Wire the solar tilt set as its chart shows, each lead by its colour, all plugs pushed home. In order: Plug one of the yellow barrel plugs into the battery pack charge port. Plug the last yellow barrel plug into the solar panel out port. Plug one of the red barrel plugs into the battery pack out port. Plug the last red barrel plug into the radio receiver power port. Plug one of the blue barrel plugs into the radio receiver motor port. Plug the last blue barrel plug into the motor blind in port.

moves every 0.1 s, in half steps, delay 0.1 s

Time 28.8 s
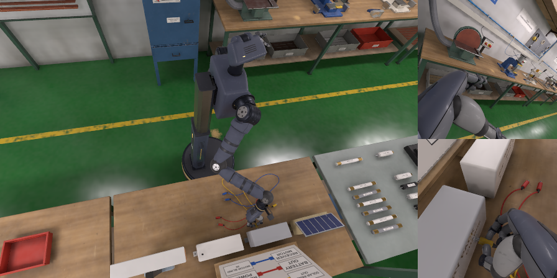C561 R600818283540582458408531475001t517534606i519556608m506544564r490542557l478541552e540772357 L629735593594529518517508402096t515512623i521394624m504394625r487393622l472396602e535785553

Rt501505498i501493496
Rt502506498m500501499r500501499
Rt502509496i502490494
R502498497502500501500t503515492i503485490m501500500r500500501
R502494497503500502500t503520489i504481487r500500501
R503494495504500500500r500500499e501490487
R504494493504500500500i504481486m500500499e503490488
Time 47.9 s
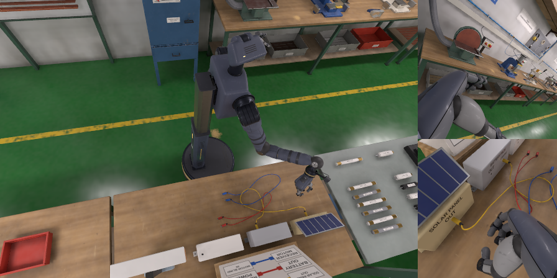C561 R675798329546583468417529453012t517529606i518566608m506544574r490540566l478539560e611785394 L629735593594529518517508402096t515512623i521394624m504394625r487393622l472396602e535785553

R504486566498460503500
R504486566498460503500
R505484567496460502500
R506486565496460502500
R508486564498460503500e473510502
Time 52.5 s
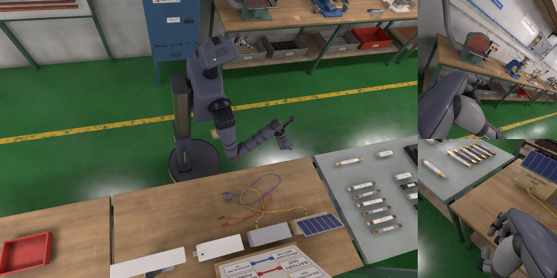C561 R646783402528590534556514418012t517529606i518566608m506544574r490540566l478539560e563790383 L593735584594529518517508402072t515512623i516395624m506457575r490460566l479461560e498785544

B432500500
B434500500
B439500500
B445500500
B452500500
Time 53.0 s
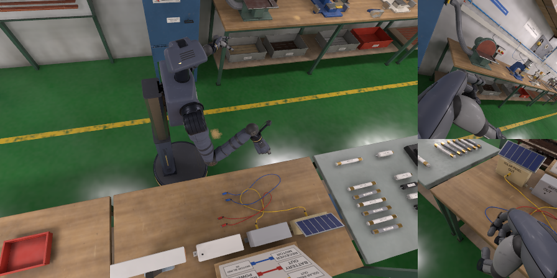C561 R611782393528590534556514418012t517529606i518566608m506544574r490540566l478539560e528790374 L557735575594529519517508402072t515512623i516395624m506457575r490460566l479461560e464785535

B460500500
B470500500
B481500500
B491500499
B498500498
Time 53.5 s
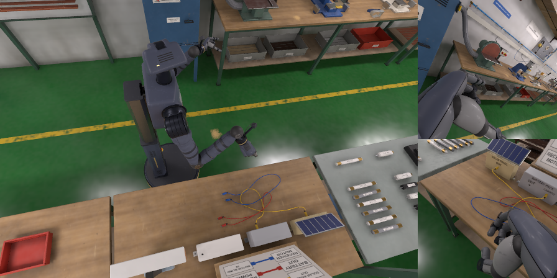C561 R592782388528590535556514418012t517529606i518566608m506544574r490540566l478539560e510790369 L538735570594528518517508402072t515512623i516395624m506457575r490460566l479461560e445785530

B500500494
B501500489
B500500483
B500500479
R499500497 L501500498 B500500474
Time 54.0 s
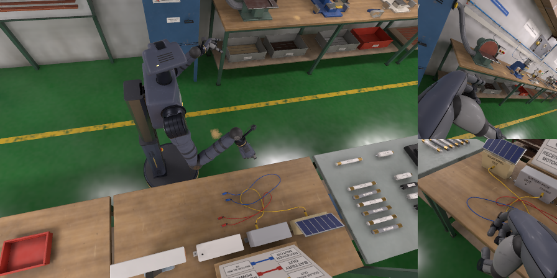C561 R591782384529590534553514417012t517529606i518566608m506544574r490540566l478539560e507790367 L543735567594529516514508401072t515512623i516395624m506457575r490460566l479461560e448785530

B500500469
L503500499 B500500463
B500500459
B500500455
B500500451
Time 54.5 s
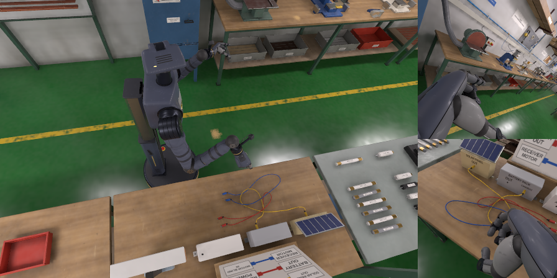C561 R584782367533590530543514411012t517529606i518566608m506544574r490540566l478539560e499790361 L559735555596529504502508400072t515512623i516395624m506457575r490460566l479461560e460785530

R498500499 L501500498 B500500446
B500500442
B500500438
B500500435
R498500498 B500500432
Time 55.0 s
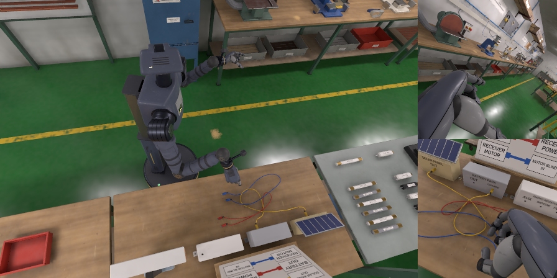C561 R568782341538590523524514404012t517529606i518566608m506544574r490540566l478539560e483790353 L582735530594529484481508402072t515512623i516395624m506457575r490460566l479461560e480785526

B500500429
B500500426
B500500423
B500500420
L500500498 B500500418
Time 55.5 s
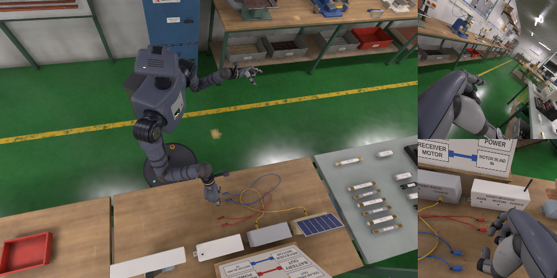C561 R539782313543590512497514401012t517529606i518566608m506544574r490540566l478539560e461790347 L603735492587529460456508411072t515512623i516395624m506457575r490460566l479461560e504785514

B500500417
B500500415
B500500414
B500500413
B500500412
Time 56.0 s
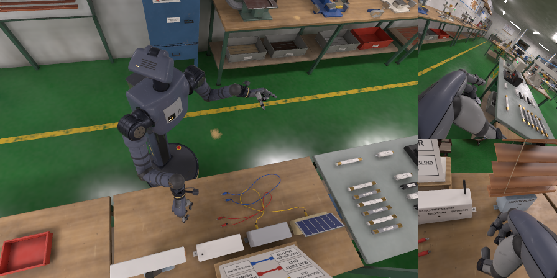C561 R498782292544590498467514407012t517529606i518566608m506544574r490540566l478539560e434790348 L615735441570529435430508429072t515512623i516395624m506457575r490460566l479461560e527785494

B500500411
B500500412
B500500412
B500500412
B500500413
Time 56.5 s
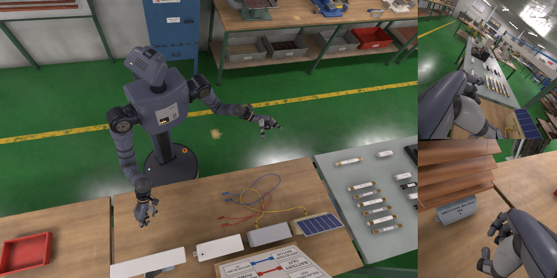C561 R451782284541590484438514422012t517529606i518566608m506544574r490540566l478539560e408790358 L609735388545529416411508455072t515512623i516395624m506457575r490460566l479461560e543785466

B500500415
B500500416
B500500418
B500500420
B500500422
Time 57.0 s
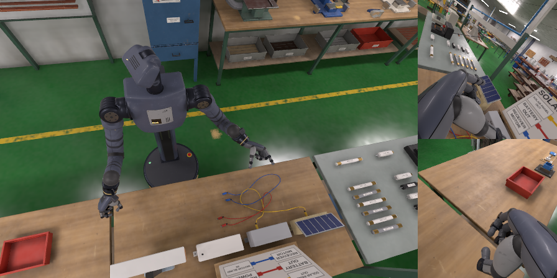C561 R405782292534590472417514446012t517529606i518566608m506544574r490540566l478539560e387790375 L587735341517529406401508485072t515512623i516395624m506457575r490460566l479461560e549785435

B500500425
B500500428
B500500431
B500500434
L502498501 B500500438
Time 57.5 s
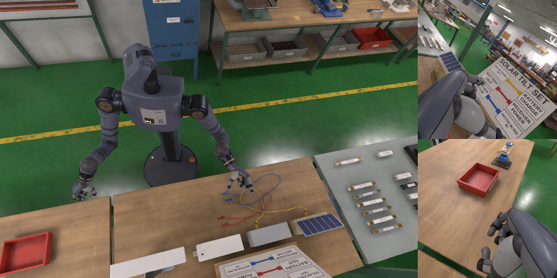C561 R368782310525590463406514470012t517529606i518566608m506544574r490540566l478539560e374790395 L557735307490529405401508513072t515512623i516395624m506457575r490460566l479461560e547785408

B500500441
L502500502 B500500445
B500500449
B500500454
R502500498 B500500459
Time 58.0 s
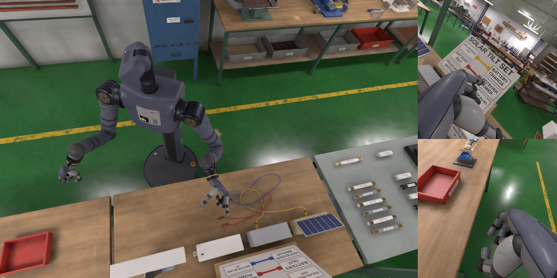C561 R344782330516590459401514491012t517529606i518566608m506544574r490540566l478539560e368790412 L528735287470529409406508534072t515512623i516395624m506457575r490460566l479461560e540785389

B500500463
L502500500 B500500468
B500500473
B500500478
B500500482
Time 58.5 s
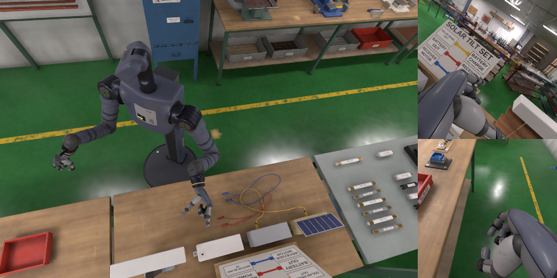C561 R332783345511590457401514504012t517529606i518566608m506544574r490540566l478539560e366790423 L509735278458529414411508546072t515512623i516395624m506457575r490460566l479461560e533785377

R502498498 L502500502 B500500487
B500500493
hold
L502500500
hold
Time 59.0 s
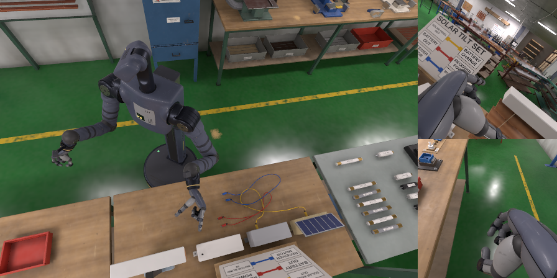C561 R328782350509590457401514509012t517529606i518566608m506544574r490540566l478539560e366790426 L503735276455529416413508549072t515512623i516395624m506457575r490460566l479461560e531785374

hold
hold
E502500
E514500
E536500
E563500
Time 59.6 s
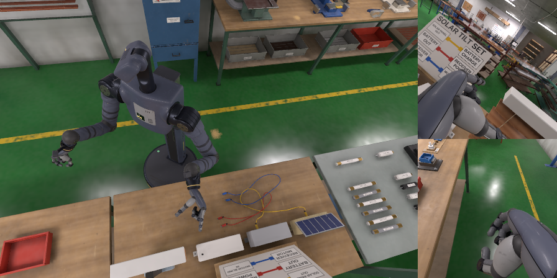C561 R329782350509590457401514509012t517529606i518566608m506544574r490540566l478539560e366790426 L503735276455529416413508549072t515512623i516395624m506457575r490460566l479461560e531785374

E591500
E616500
E638500
E655500
E667500
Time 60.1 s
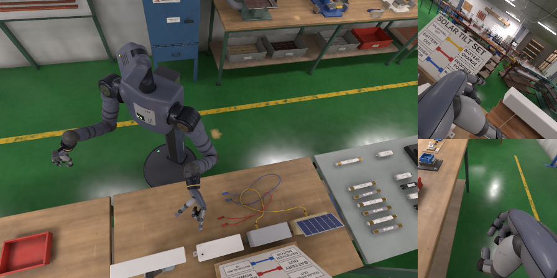C561 R329782350509590457401514508012t517529606i518566608m506544574r490540566l478539560e366790426 L503735276455529416413508549072t515512623i516395624m506457575r490460566l479461560e531785374

E674500
E675500
E670500
E659500
E643500
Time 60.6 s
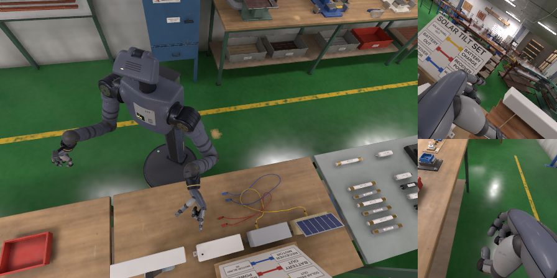C561 R329782350509590457401514508012t517529606i518566608m506544574r490540566l478539560e366790426 L503735276455529416413508549072t515512623i516395624m506457575r490460566l479461560e531785374

E623500
E598500
E570500
E541500
hold
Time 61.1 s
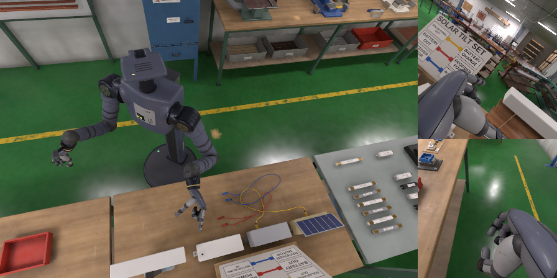C561 R329782350509590457401514508012t517529606i518566608m506544574r490540566l478539560e366790426 L503735276455529416413508549072t515512623i516395624m506457575r490460566l479461560e531785374

hold
hold
hold
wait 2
L514514502504502495500t500496501i500504501
L533532504510506492500t500488501i499511501
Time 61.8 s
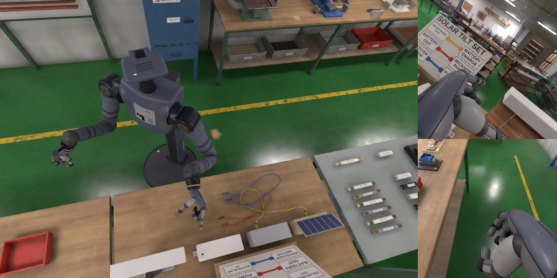C561 R329782350509590457401514509012t517529606i518566608m506544574r490540566l478539560e366790426 L503735276455529416413508549072t515512623i516395624m506457575r490460566l479461560e531785374

L553550505516510485500t500489501i500512501
L568560505520514481500t500488499i500514495
L574568507523514480500t500490494i500513488e572456568
L575574508523514478500t500488487i501513483
L574576512524514476500t501488484i501510487
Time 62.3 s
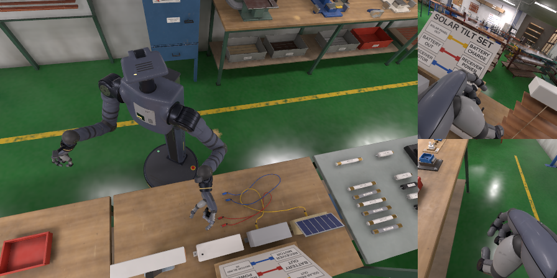C561 R329782350509590457401514508012t517529606i518566608m506544574r490540566l478539560e366790426 L517750278453547426420512559046t515496623i515415620m506457575r490460566l479461560e545778388

L574574516524516476500t501490488i501510494
L571574522523516478500t501487493i501510498
L572574526523514478500i500505500
L570574530523514478500t501490499i501505500e539444540
L566574533523514478500t500501500i500501500e537442535
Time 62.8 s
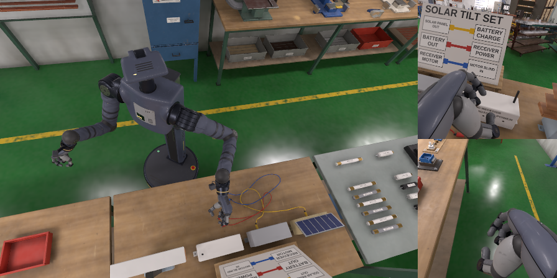C561 R329782350509590457401514508012t517529606i518566608m506544574r490540566l478539560e366790426 L537771283456572446432513572019t517477607i517430607m506457575r490460566l479461560e558765403

L563578536523514478500t500502500i501504499m500500498r500500499l500499498e524454529
L557582533521512479500t500501500i500503500m500499500r501500500l500500499e506484520
L544592525516510483500t500497500r501500500e495504511
L529600513512508488500t500496500m500500501r500500501l500500501
L513600506509506491500t500498499i500503499r499500500
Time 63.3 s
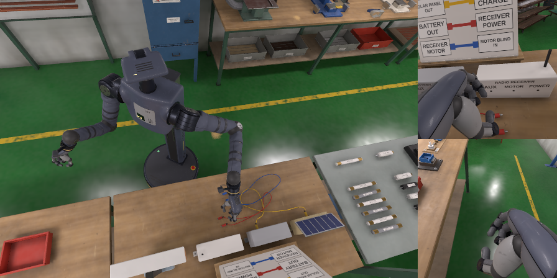C561 R329782350509590457401514508012t517529606i518566608m506544574r490540566l478539560e366790426 L553794292466588466444510582015t517475607i517434608m506456574r491460566l479461559e563756409

L500594504t500495498i501506498m500500497r499500498l500499498
L495572502t500500499i500501500m499500500r500500499l501500500
L495550502t500500501i499498501m500500501r500500501
L497524501t500501501i499496501m500500502r500500501l500500501
hold
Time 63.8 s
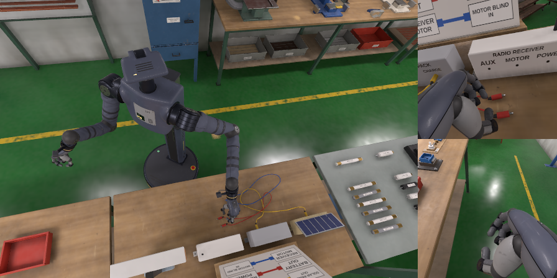C561 R329782350509590457401514509012t517529606i518566608m506544574r490540566l478539560e366790426 L554815293468590470447509584011t517472605i518437607m506457574r490460565l479461559e559762408

L500500500
hold
L498500499
L493504501500508500500
L487510500500516500500
L481516498500522500500
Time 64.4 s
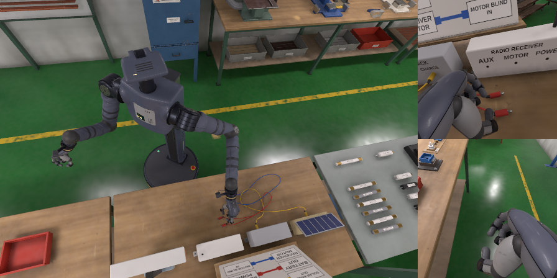C561 R329782350509590457401514509012t517529606i518566608m506544574r490540566l478539560e366790426 L553817294468590471448509585012t517472606i517434608m506456574r490460566l478461559e559762408

L478520499502524501500
L483524499502520501500
L488528501500514500500
L493530501
L497530501
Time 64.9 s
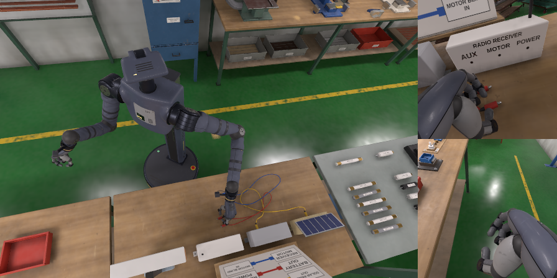C561 R329782350509590457401514508012t517529606i518566608m506544574r490540566l478539560e366790426 L549823294463590478465508593012t517472606i517434608m506456574r490460566l478461559e566754402

L498518499
hold
Lt500500501
hold
Lt500497501i500504500
L500504500t500496501i501505500
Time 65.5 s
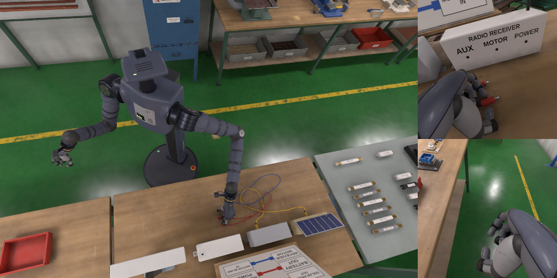C561 R329782350509590457401514508012t517529606i518566608m506544574r490540566l478539560e366790426 L548826294463590478465508593011t517471606i517434608m506456574r490460566l478461559e565755401

hold
Lt500497500i501505500
Li500505500
Lt499498500i500505500
Lt499498501i500501500
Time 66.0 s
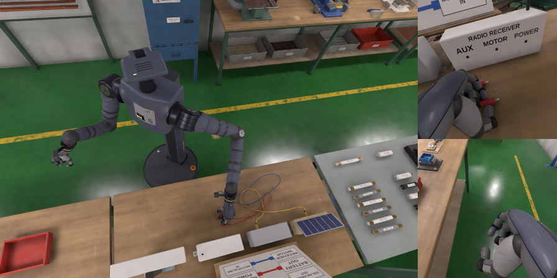C561 R329782350509590457401514508012t517529606i518566608m506544574r490540566l478539560e366790426 L548826294463590478465508593003t518467606i518441608m506456574r490460566l478461559e565755401

Lt499500500i500503499
Lt500496498i501506497m500500497r500500498l501500498
Lt500493496i502510495r500500497
Lm500500497l501500497
Lt500492497m500500497r500500497
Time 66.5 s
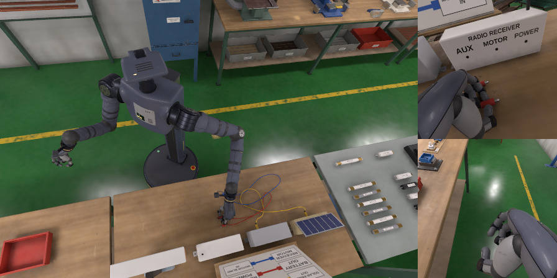C561 R329782350509590457401514509012t517529606i518566608m506544574r490540566l478539560e366790426 L548826293463590478465509593001t518466605i519444608m506456572r490460564l479461558e565755401

Lm500500497r500500497l501500498
Li501509496m500500497l500500498
Lm500500497r500500497l500500498
L502500501
L502494501t500491496m500500497r500499497l500499498
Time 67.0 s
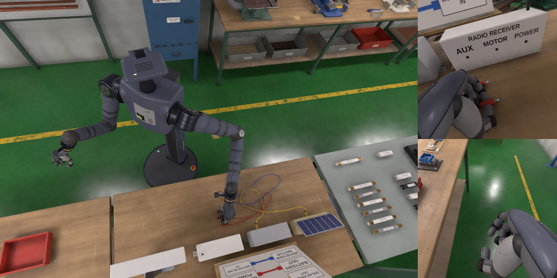C561 R329782350509590457401514508012t517529606i518566608m506544574r490540566l478539560e366790426 L548826293463590478465509593001t518466606i519444608m506456567r490460560l479460554e565755401

L500484500
L500464500t500493497i501507496m500500497r500499498l500499498
L499452502t500496498i501505498m500499498r500499498l500499498
L497452501
L497462501m500499500r500498500l500499500
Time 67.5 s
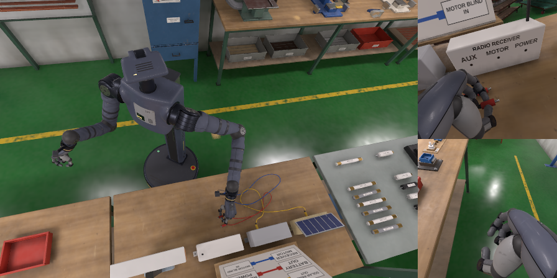C561 R329782350509590457401514508012t517529606i518566608m506544574r490540566l478539560e366790426 L548819294463590478465508593001t518466606i518444608m506456563r490459557l478459552e566753402

L498478499e508484502
Le505490498
L500500500
hold
L502500501
L510498502500494500500
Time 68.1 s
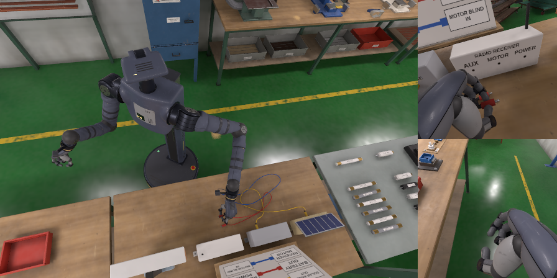C561 R329782350509590457401514508012t517529606i518566608m506544574r490540566l478539560e366790426 L548815294463590478465508593002t518466606i519444609m506455564r490457557l478458552e568750403

L522498504501484503500
L536500508500474504500
L549500509499468506500
L555500510501464507500
L557498511501462507500
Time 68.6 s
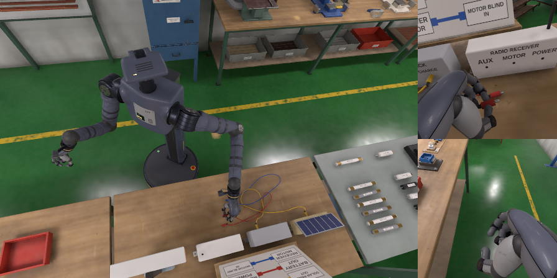C561 R329782350509590457401514509012t517529606i518566608m506544574r490540566l478539560e366790426 L556815295464589472449507586002t518466606i519444609m506455564r490457557l478458552e563756408

L559498511499460506500
L560498512499460506500t500495498i501506497m500500501
L559500510501460507500
L558500507501460507500
L558500509501460507500i501505497
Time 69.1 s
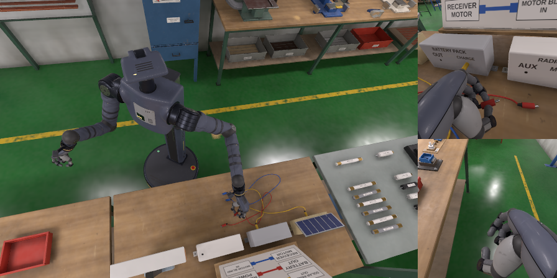C561 R329782350509590457401514509012t517529606i518566608m506544574r490540566l478539560e366790426 L572814297471587460422502562002t518466607i518444609m506455564r490457557l478458552e555767411

L557502511501460507500
L559502510502462505500e483522484
L559502510502462505500t501494497i501506497m500500499e488518479
L559502510501460507500t501495498i501505498r499500499e487518476
L557502511501460507500i501505497e486518474
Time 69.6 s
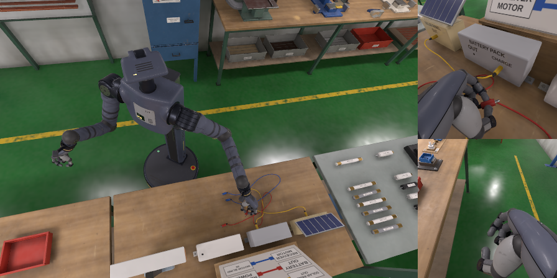C561 R329782350509590457401514509012t517529606i518566608m506544574r490540566l478539560e366790426 L588814299481586452405496530002t517466607i518444608m506455564r490457557l478458552e549773407

L556500512499460506500e489514471
L557498511499460506500t500494497i501506497
L558498509501460507500t500495498i501505498
L556500502502462505500t500494497i501505497
L554506479502468505500t501495498i501505498
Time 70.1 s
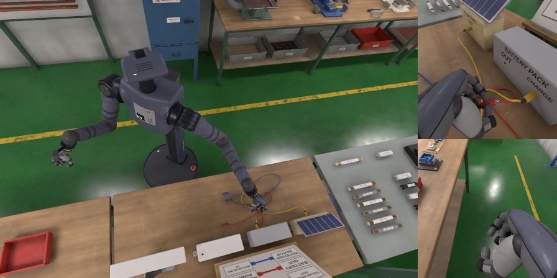C561 R329782350509590457401514508012t517529606i518566608m506544574r490540566l478539560e366790426 L604814302493585447401488494002t518466607i518444609m506455563r489457557l478458552e547777399

L549510456500474504500t501494497i501506497
L533512451501484503500t501493497l501500499
L517510459t501492496i502507496
L506504477t501491496i502508496m500500499
Lt500492496i501507496
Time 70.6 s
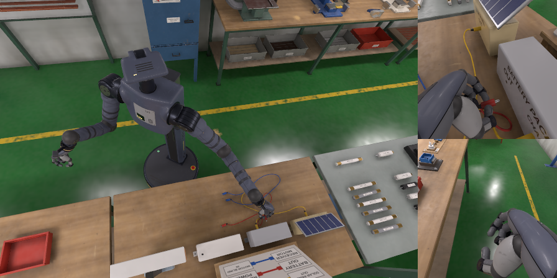C561 R329782350509590457401514508012t517529606i518566608m506544574r490540566l478539560e366790426 L615817293500585448404485475002t518466607i519444609m506455563r489457556l478458551e548775381

Lt500495498i500505498
Lm500500501
Ll500500501
Li501505497
L498500499
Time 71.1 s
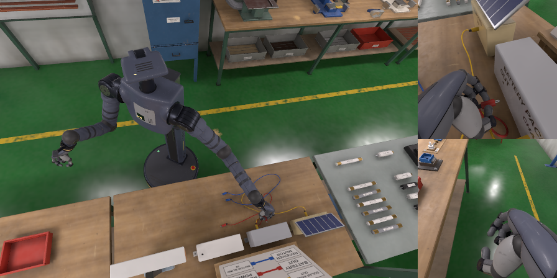C561 R329782350509590457401514508012t517529606i518566608m506544574r490540566l478539560e366790426 L615817292501585448404485475002t517466607i519444609m506455563r489457556l478458551e548775380

L496500498
hold
hold
hold
L519498498500498500500
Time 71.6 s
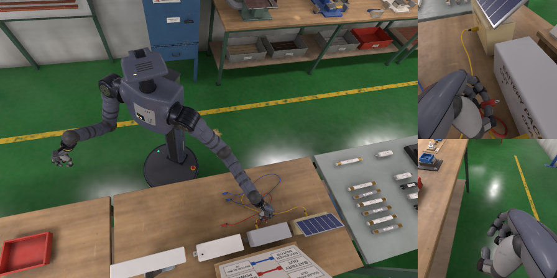C561 R329782350509590457401514509012t517529606i518566608m506544574r490540566l478539560e366790426 L615817292501585448404485475002t517466607i519444609m506455564r489457557l478458552e548775380

L537498497
L542498495500496500500
L538500493e519478478
L524500491501498498500
L511498490
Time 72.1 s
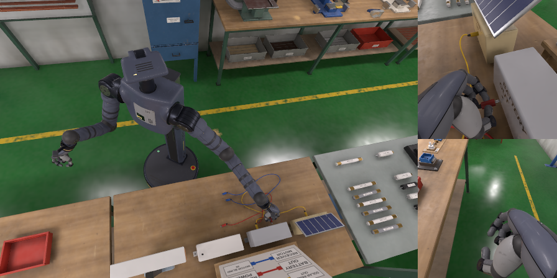C561 R329782350509590457401514508012t517529606i518566608m506544574r490540566l478539560e366790426 L623817290502585448405485473002t517466607i519444609m506455564r489457557l478458552e551771376

L504498486
L504498486
L502500490
Lt502494497
R500500500 Lt503493497i501506497
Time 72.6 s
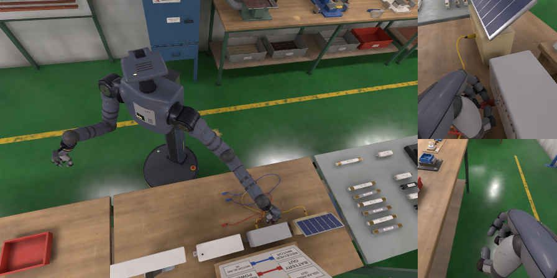C561 R329782350509590457401514508012t517529606i518566608m506544574r490540566l478539560e366790426 L625817288502585448405486472002t517466607i519444609m506455564r489457557l478458552e552769372

Lt503492496i501507496m500500499l500500499
L498498495t503489495i502509495
Lt503483491i503515491m500500501l501501500
L501496494t504479487i504519487m500500501l501500500
L500494491
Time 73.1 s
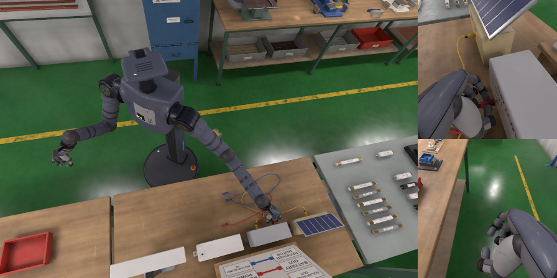C561 R329782350509590457401514508012t517529606i518566608m506544574r490540566l478539560e366790426 L624817288502585448405486472001t517465607i519444609m506455564r489457556l478459551e552769372

L500494491m500500499
L501492487
R501500498 L504492482
L505492476
L502492472
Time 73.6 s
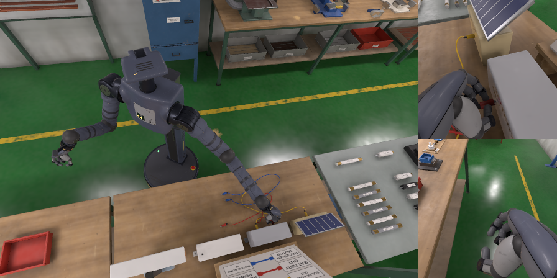C561 R329782350509590457401514508012t517529606i518566608m506544574r490540566l478539560e366790426 L624817287502586448405486472000t517465606i518444609m506455563r489457556l478458551e552769371

L500492476t503480487i504520485
hold
R499502497 L500494485
R499502497 L500496491
L500496496
